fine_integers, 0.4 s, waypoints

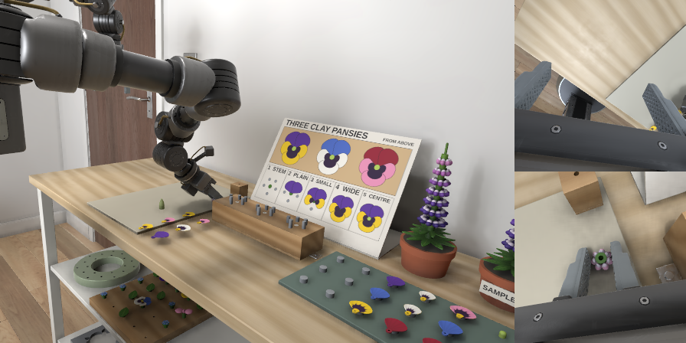R 632 -211 27, 71 -19 -68, -26 -97 0, 26. L 583 214 316, 0 0 -100, 34 -94 0, 110. Base. Camera -183 -893 399, 81 53 -26, 56 -82 6
63152,-21130,2678,27638,-3612,12000,2552,58263,21392,31578,-30923,-5337,23,11000,0,0,0

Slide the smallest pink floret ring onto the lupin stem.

63109,-22078,5626,27648,-3619,12000,1922,58258,21374,31583,-30921,-5335,21,11000,1,-3,-1
